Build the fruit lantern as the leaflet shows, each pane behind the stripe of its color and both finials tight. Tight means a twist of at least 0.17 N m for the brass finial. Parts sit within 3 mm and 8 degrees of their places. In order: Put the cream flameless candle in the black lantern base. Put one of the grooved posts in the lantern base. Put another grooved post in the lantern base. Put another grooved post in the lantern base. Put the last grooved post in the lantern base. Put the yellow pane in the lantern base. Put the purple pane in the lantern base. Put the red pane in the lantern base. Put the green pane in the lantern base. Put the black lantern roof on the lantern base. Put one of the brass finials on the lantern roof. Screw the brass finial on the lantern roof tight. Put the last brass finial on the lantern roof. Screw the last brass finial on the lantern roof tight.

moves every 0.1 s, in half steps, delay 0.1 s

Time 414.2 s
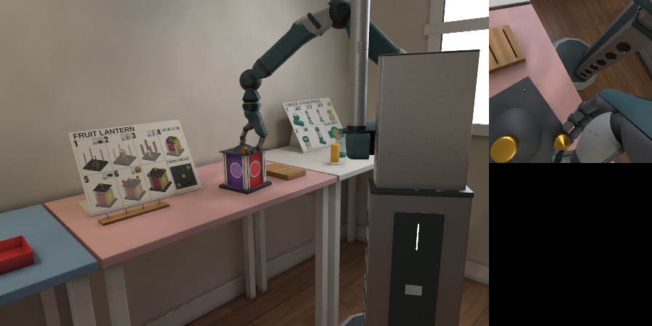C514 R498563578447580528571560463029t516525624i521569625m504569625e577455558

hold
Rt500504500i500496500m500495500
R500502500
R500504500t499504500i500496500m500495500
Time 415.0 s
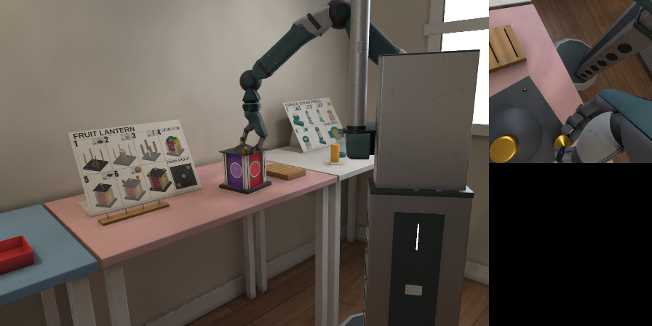C514 R498563578448580530569560460018t515531624i521563625m504565626e577456558

R490500489500594500500t500504500i500501500
R488500490500600500500t500504500
R487500493500602500500t501500500i500499500m500499500
R487502496500604500500t501505498i500496499m500497499
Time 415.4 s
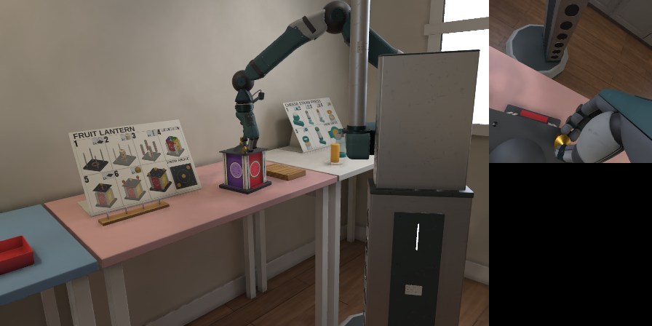C514 R497563577485580558520560423016t515533625i521563625m504565626e572460556

R486502498500606500500t502510497i499493498m500495498
R485502501500606500500t501507498i499495499m500496499
R487500505501608502500t501508498
R487500509501610502500t501509497m500497499
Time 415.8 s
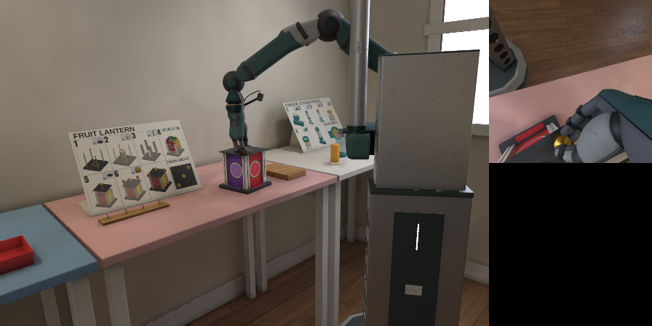C514 R496563577526580554467560427013t515533624i521560625m504563625e568465558

R489502513500610500500i500496499m500496499
R491502514500610500500t501509497
R494502514501612502500
R498502517501612502500
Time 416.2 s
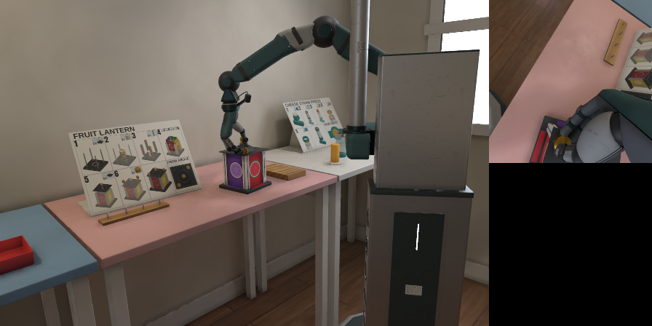C514 R495563577557580519424560475013t515534624i521560625m504564625e565469561

R502502517500612500500
R506502515500604500500
R506502511500566500500
R506502503500524500500
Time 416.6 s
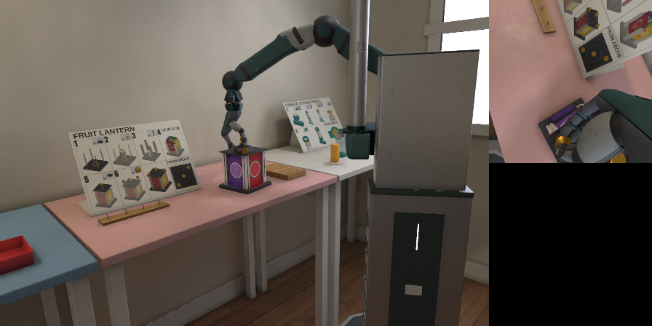C514 R494563579554580474428560535012t515534624i521560625m504564626e567468565

R504502500t501510497i500495498m500495498
hold
Rt500508498i500496499m500496499
R504498500t500503500i500499500m500499500
R504494498499488498500t500499500i500501500m500501500
R503494492499450498500t500496500i500503500m500503500
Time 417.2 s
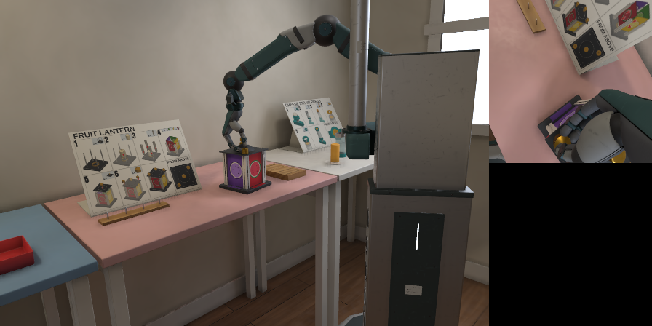C514 R495563579552580471430560538013t515534624i521560625m504564626e567468565

R502494486500410500500t500494500i499504500m500505500
R502496483500392500500t500492501i499506500m500506500
R505498484500388500500t500494500m500503499
R507500487500390500500t500496500i500503500
